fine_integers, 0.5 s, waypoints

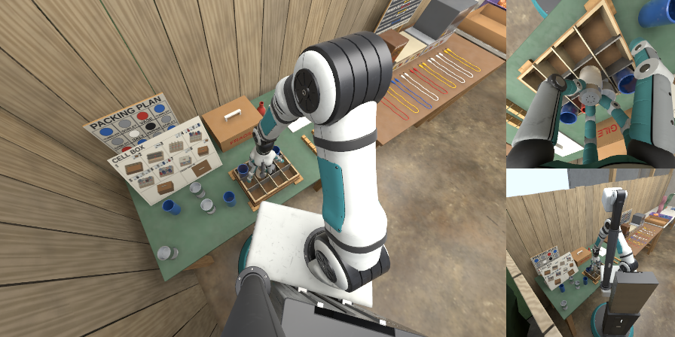R 391 256 164, 0 0 -100, 68 73 0, 28, tips 0 -26 146, 89 -29 145, 12 17 146, -11 15 147, -95 -31 143. Base. Camera 1 204 965, 41 10 -90, 24 -97 0
39116,25618,16449,-11476,-29220,-14,2752,0,-2571,14642,8899,-2901,14481,1209,1703,14630,-1127,1490,14653,-9454,-3083,14343,0,0,0

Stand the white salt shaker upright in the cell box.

38966,25712,15821,-11477,-29216,-6,1257,0,-1206,13996,8897,-2897,14480,609,802,14110,-485,588,14128,-9906,-3260,14020,0,0,0
